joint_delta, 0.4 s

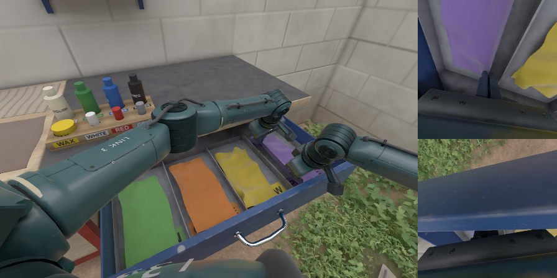R joints 75 35 -87 99 62 -73 20, 526 -114 732, 33 9 -94, -69 71 -17, 2. L joints 80 -5 -88 37 65 -73 92, 651 8 731, 33 8 -94, -68 71 -17, 2. Torso joints 243. Base. Head 19 41. Camera 109 27 1179, 71 24 -66, 32 -95 0

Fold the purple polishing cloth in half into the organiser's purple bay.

R505499501503504496502518 L504508502516499493506518 B500500500
